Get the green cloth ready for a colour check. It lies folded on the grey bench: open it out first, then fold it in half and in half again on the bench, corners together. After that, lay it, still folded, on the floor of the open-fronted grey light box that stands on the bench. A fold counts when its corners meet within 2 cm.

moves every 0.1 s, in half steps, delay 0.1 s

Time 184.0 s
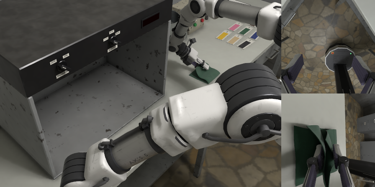C541 R581725559577564497555431454020e561622526 L474668321500600500494500600096e541571324

R512488491
R510488491
R507490494
hold
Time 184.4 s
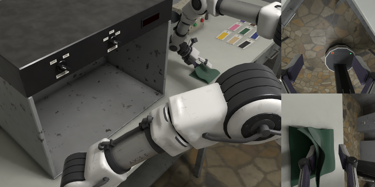C541 R582723558577564497555431454044e563620528 L474668321500600500494500600096e541571324

R503496497
hold
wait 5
R489500513
R471502527
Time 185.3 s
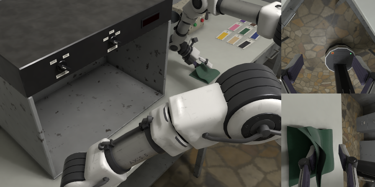C541 R583723558577564497555431454044e563619528 L474668321500600500494500600096e541571324

R458496539
R456486539502500501500
R466472532511500512500
R478460521519500520500
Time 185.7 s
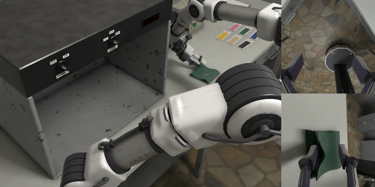C541 R575722565577564496555431453044e560626525 L473668321500600500494500600096e541571324

R488456511521498522500
R493464506517498519500
R498478500511500510500
hold
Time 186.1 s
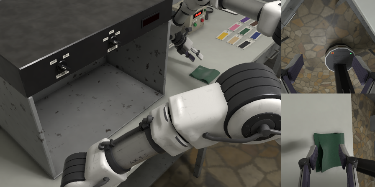C541 R571715569568574506564445446044e567612531 L474668320500600500494500600096e541571324

hold
hold
hold
R512496497507506503500
